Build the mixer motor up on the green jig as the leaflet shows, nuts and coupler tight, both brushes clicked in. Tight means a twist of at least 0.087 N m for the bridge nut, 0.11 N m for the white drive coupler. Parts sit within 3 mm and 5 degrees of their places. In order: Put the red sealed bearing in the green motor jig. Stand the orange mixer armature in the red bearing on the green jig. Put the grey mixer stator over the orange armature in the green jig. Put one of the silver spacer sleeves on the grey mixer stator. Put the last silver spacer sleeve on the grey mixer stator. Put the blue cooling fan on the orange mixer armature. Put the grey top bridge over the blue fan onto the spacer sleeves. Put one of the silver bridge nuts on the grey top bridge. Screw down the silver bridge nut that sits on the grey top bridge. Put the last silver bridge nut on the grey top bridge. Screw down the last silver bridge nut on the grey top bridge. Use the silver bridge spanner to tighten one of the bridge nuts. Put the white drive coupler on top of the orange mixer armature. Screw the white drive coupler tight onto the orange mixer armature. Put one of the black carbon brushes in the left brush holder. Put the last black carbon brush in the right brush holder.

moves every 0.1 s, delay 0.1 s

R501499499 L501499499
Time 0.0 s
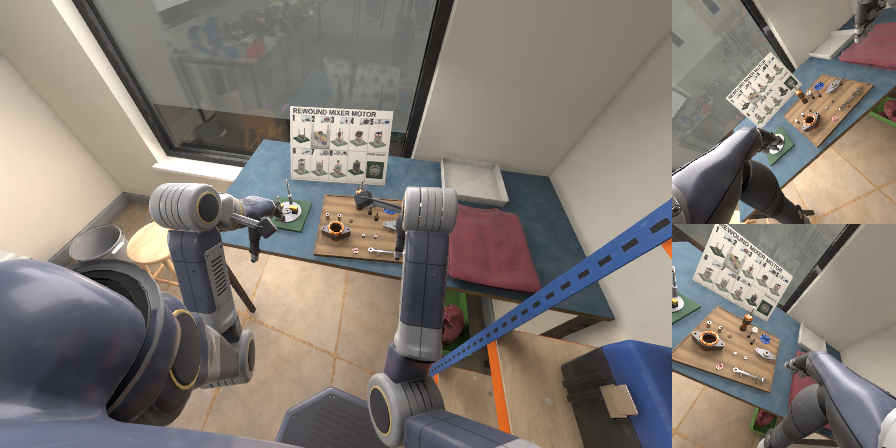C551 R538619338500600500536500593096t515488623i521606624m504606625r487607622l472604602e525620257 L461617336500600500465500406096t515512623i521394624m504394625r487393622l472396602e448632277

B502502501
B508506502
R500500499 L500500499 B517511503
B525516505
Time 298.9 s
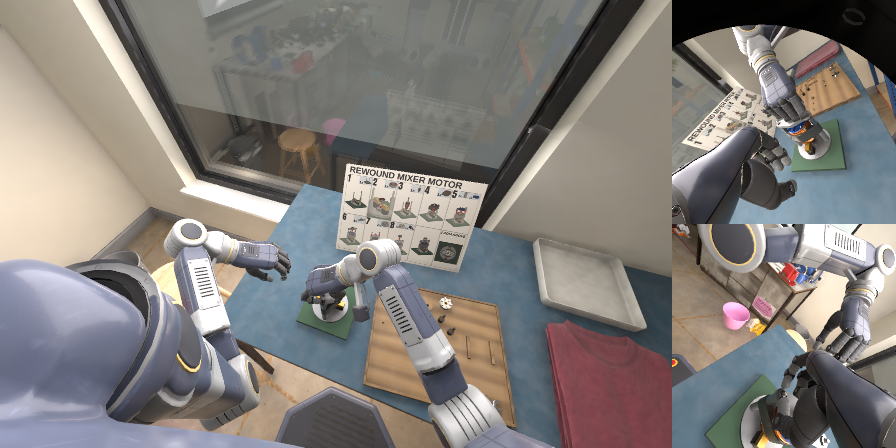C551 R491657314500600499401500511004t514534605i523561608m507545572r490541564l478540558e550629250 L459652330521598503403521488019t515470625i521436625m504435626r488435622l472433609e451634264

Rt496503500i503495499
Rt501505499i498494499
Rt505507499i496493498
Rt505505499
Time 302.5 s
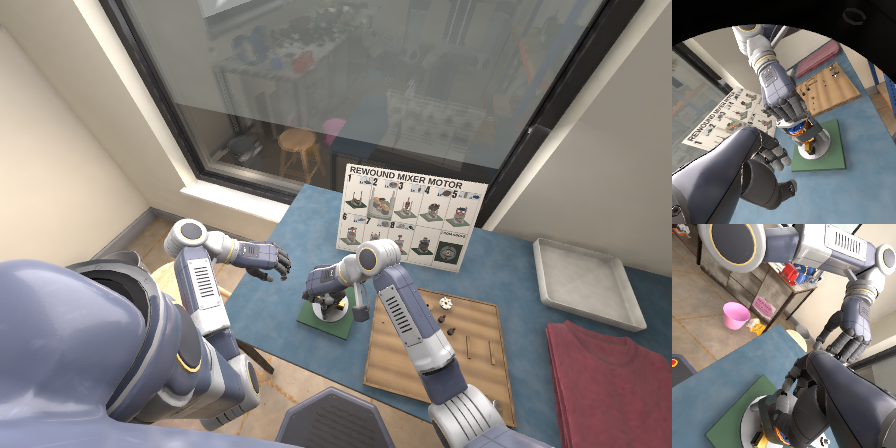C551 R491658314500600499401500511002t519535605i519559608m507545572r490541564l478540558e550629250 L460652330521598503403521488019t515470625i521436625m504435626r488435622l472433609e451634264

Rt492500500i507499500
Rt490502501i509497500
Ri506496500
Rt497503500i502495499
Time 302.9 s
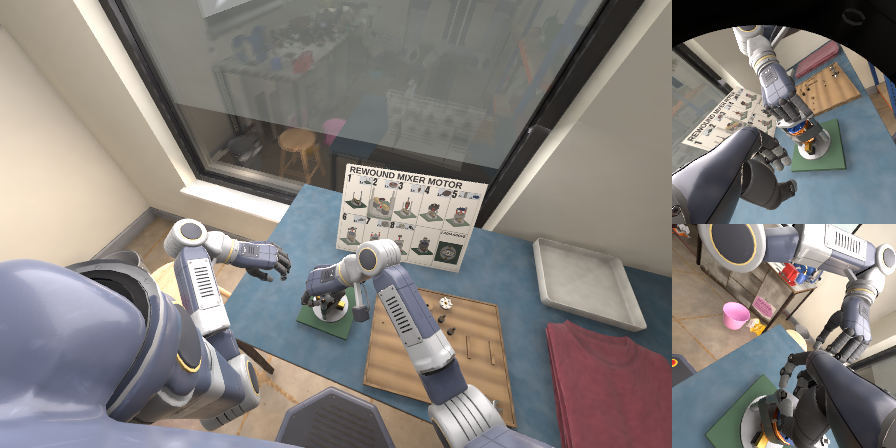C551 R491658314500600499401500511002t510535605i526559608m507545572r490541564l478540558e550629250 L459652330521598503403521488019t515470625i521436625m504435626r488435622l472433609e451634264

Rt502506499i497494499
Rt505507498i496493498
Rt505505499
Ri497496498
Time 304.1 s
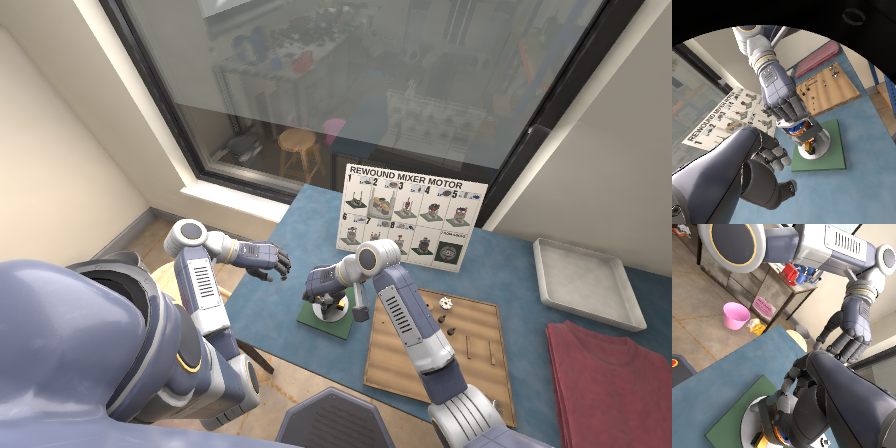C551 R491657314500600499401500511000t517536606i519557608m507545572r490541564l478540558e551629250 L460652330521598503403521488019t515470625i521436625m504435626r488435622l472433609e451634264

Rt501498499i499504500
Rt501497499i499505500
Rt499498500i502504500
Rt494499500i506501500
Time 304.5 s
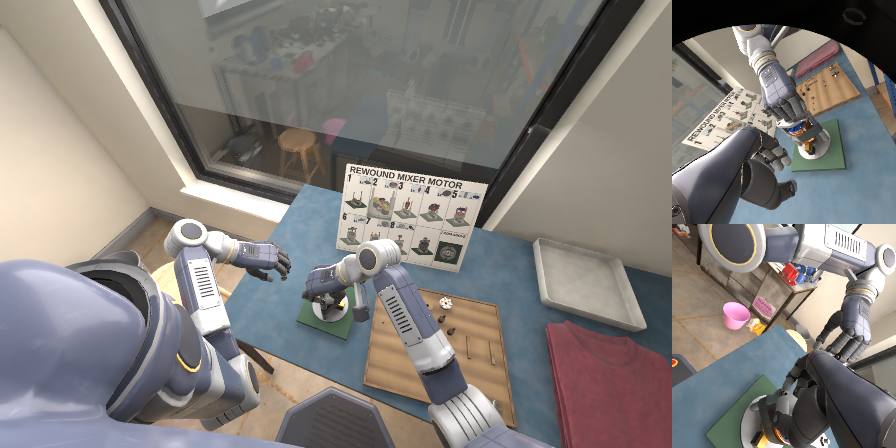C551 R491658314500600499401500511004t518534605i518560608m507545572r490541564l478540558e550629250 L460652330521598503403521488019t515470625i521436625m504435626r488435622l472433609e451634264

Rt491501500i509498500
Rt491502500i508496500
Rt495503500i504495499
Rt500505500i499494499
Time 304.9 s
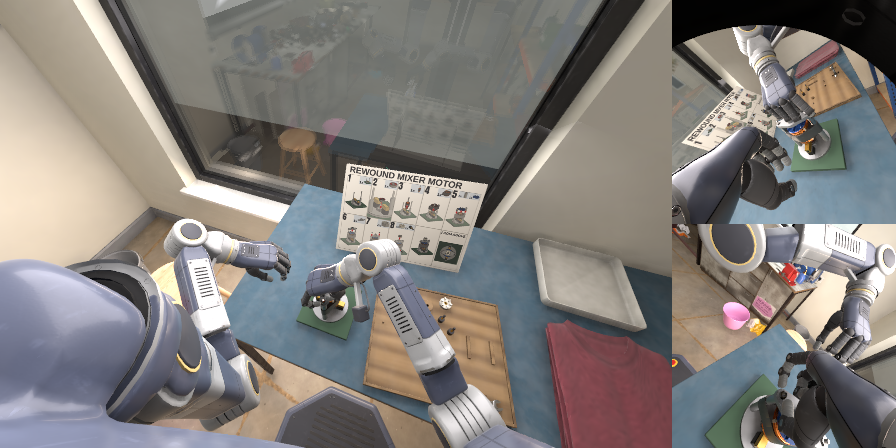C551 R491658314500600499401500511002t509535605i528559608m507545572r490541564l478540558e550629250 L460652330521598503403521488019t515470625i521436625m504435626r488435622l472433609e451634264

Rt504507499i496493498
Rt505506499i495494498
Rt505504499
hold
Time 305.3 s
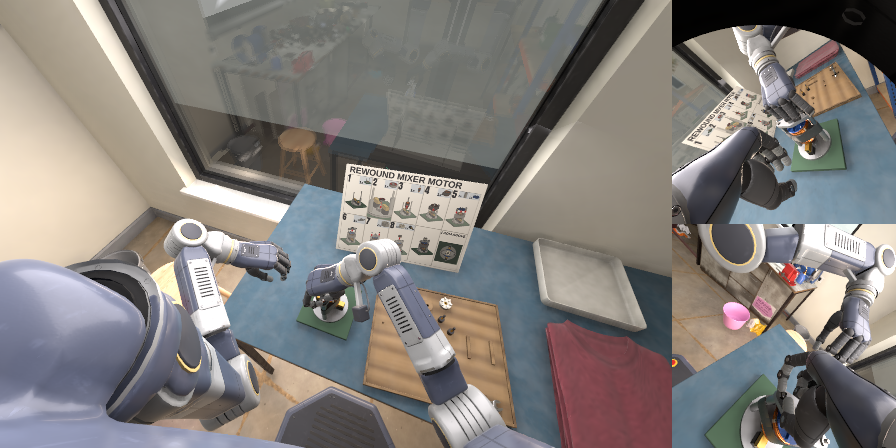C551 R491657314500600499401500511000t510538606i525555608m507545572r490541564l478540558e550629250 L459652330521598503403521488019t515470625i521436625m504435626r488435622l472433609e451634264

Rt505503497i497496497
Rt505504497
Rt506504497i497496497
Rt505504497i497496497
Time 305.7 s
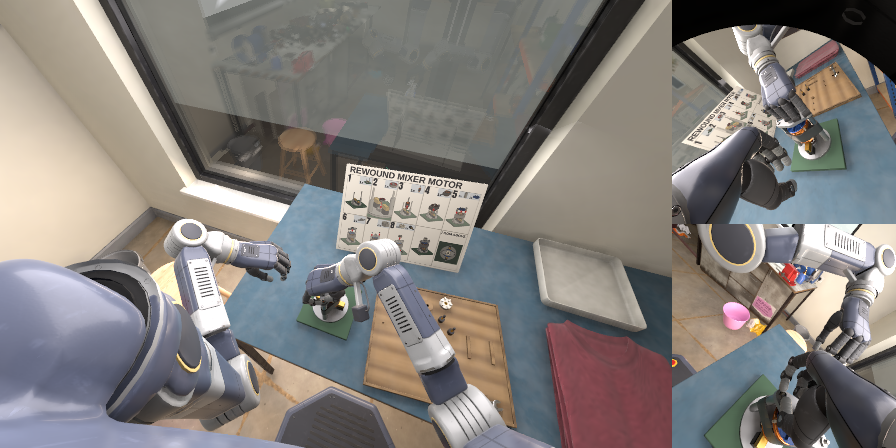C551 R491657314500600499401500511000t513537606i523556608m507545572r490541564l478540558e551629250 L460652330521598503403521488019t515470625i521436625m504435626r488435622l472433609e451634264

Rt505504497
hold
Rt502500500i499500500
Rt502499499i499502499
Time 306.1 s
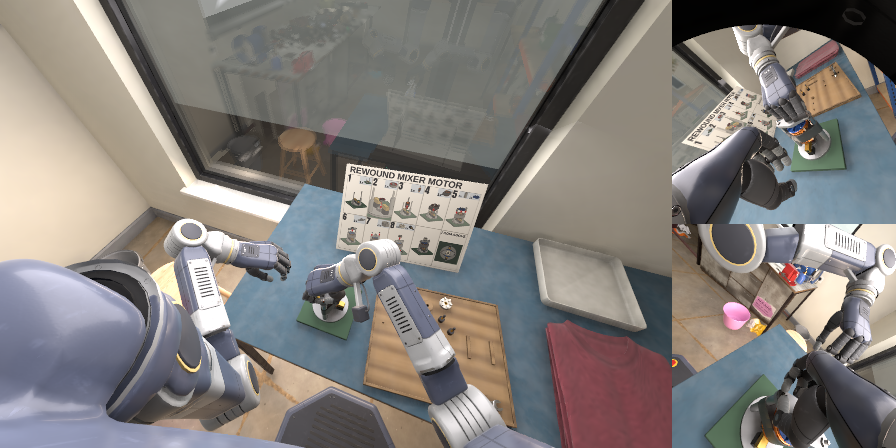C551 R491657314500600499401500511000t517536606i519557608m507545572r490541564l478540558e551629250 L460652330521598503403521488019t515470625i521436625m504435626r488435622l472433609e451634264

Rt502497499i499505500
Rt499497500i500504500
Rt495498500i504502500
Rt491501500i507499500
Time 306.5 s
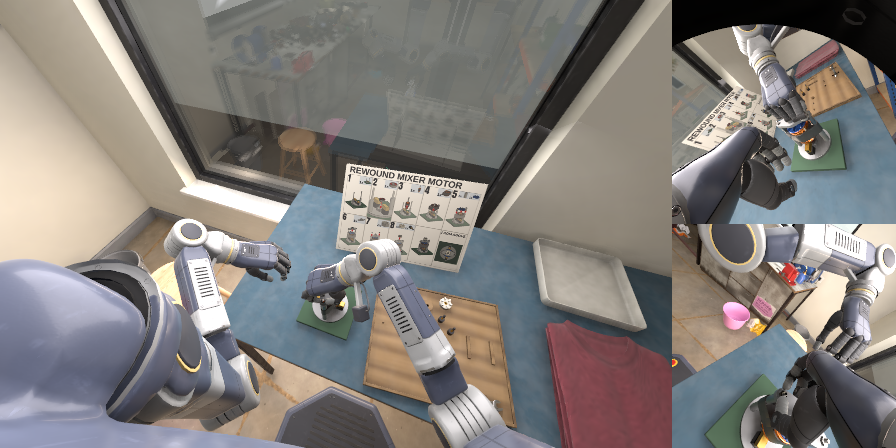C551 R491658314500600499401500511004t518533605i519561608m507545572r490541564l478540558e550629250 L460652330521598503403521488019t515470625i521436625m504435626r488435622l472433609e451634264

Rt490502500i509497500
Rt493503500i505496500
Rt498504500i501495499
Rt503506499i497493498
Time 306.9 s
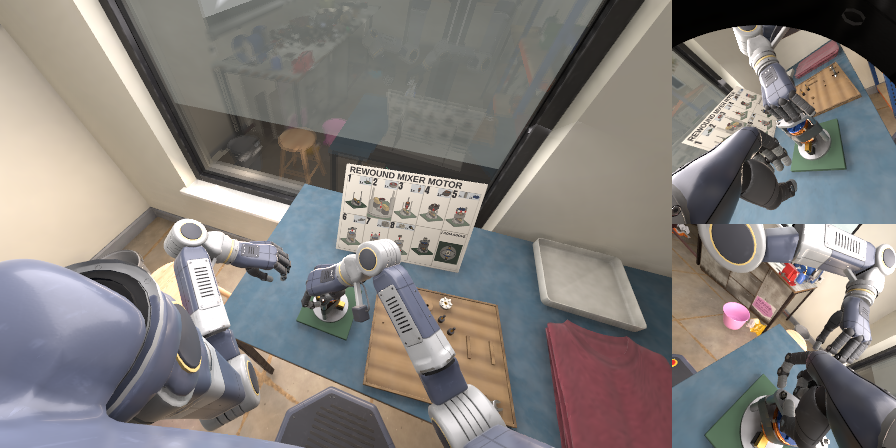C551 R491658314500600499401500511001t508536605i527558608m507545572r490541564l478540558e550629250 L460652330521598503403521488019t515470625i521436625m504435626r488435622l472433609e451634264

Rt505507499i496493498
Rt505504499
hold
Rt506503498i497497498
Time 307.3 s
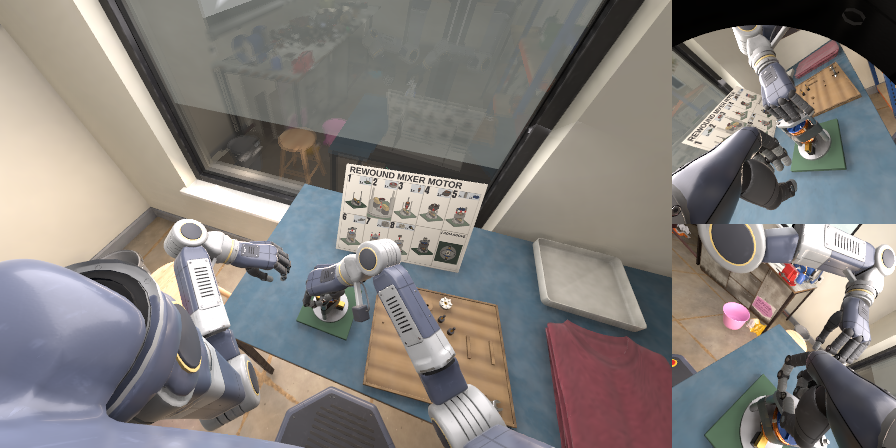C551 R491657314500600499401500511000t510538606i525554608m507545572r490541564l478540558e550629250 L459652330521598503403521488019t515470625i521436625m504435626r488435622l472433609e451634264

hold
Rt506504497i496497497
Rt506504497i496496497
Rt506504497
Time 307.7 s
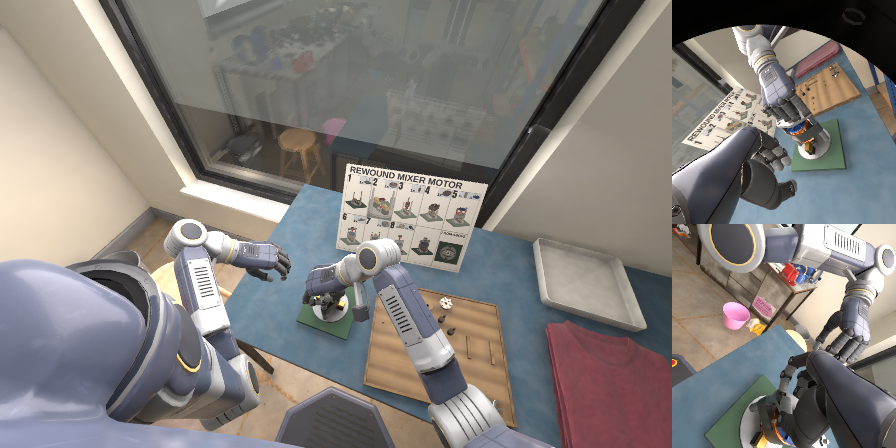C551 R491657314500600499401500511000t514537606i522556608m507545572r490541564l478540558e550629250 L460652330521598503403521488019t515470625i521436625m504435626r488435622l472433609e451634264

hold
Rt504505497
Rt502499499i499501499
Rt501498499i498504500
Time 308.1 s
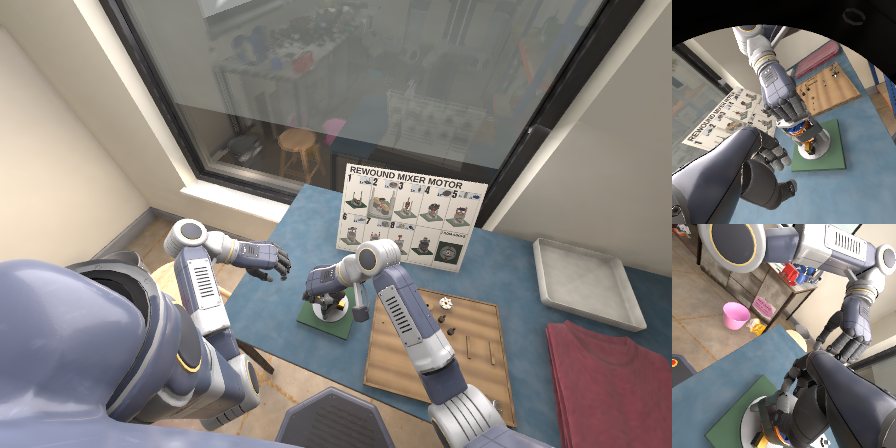C551 R491658314500600499401500511000t518536606i519557608m507545572r490541564l478540558e551629250 L460652330521598503403521488019t515470625i521436625m504435626r488435622l472433609e451634264

Rt500497499i499505500
Rt497498500i502504500
Rt493500500i507500500
Rt490501501i509497500
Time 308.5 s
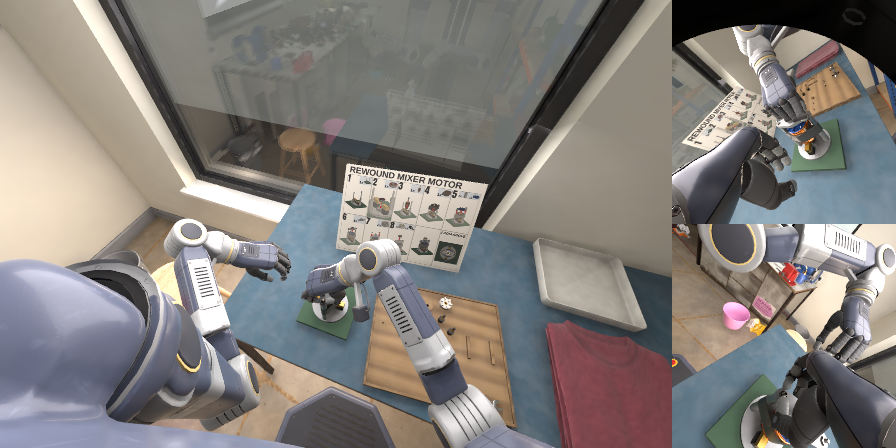C551 R491658314500600499401500511004t517534605i520561608m507545572r490541564l478540558e550629250 L460652330521598503403521488019t515470625i521436625m504435626r488435622l472433609e451634264

Rt491502500i507496500
Rt496503500i503495499
Rt501505499i498494499
Rt505507499i496493498
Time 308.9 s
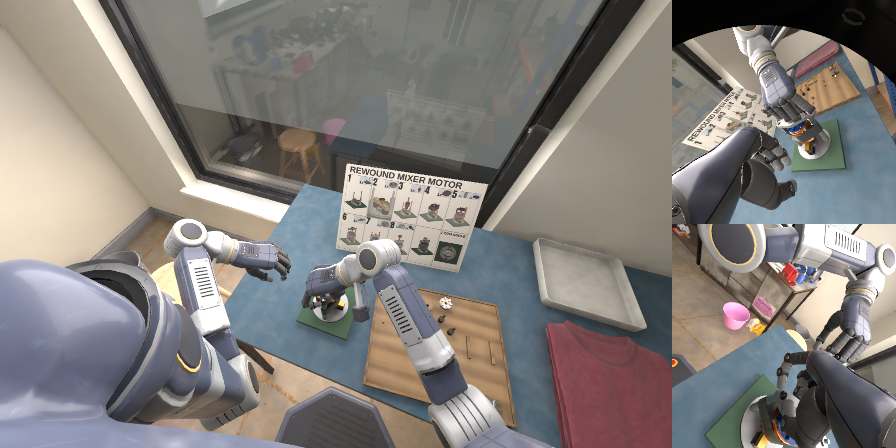C551 R491658314500600499401500511000t508536605i528556607m507545572r490541564l478540558e550629250 L459652330521598503403521488019t515470625i521436625m504435626r488435622l472433609e451634264

Rt506505499i496495498
hold
Ri497496498
Rt505504498i497496498
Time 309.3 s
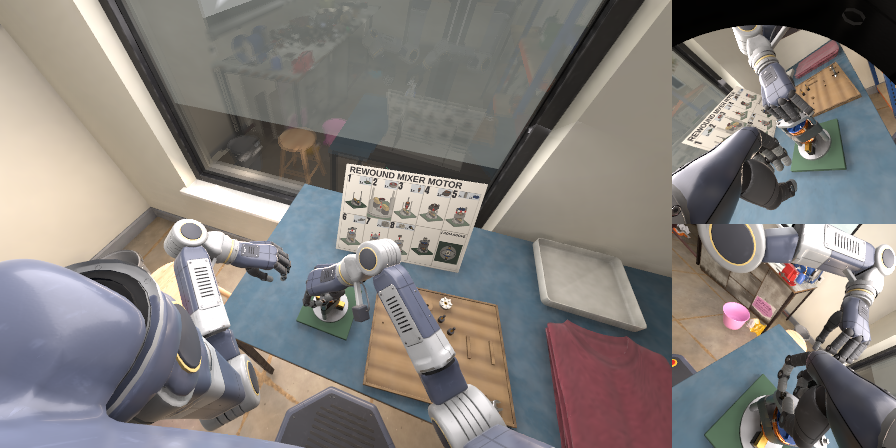C551 R491657314500600499401500511000t511538606i525555608m507545572r490541564l478540558e550629250 L459652330521598503403521488019t515470625i521436625m504435626r488435622l472433609e451634264

Rt505504498i496496498
Rt506504497i496496497
Rt506504497
Rt505504497i498496497
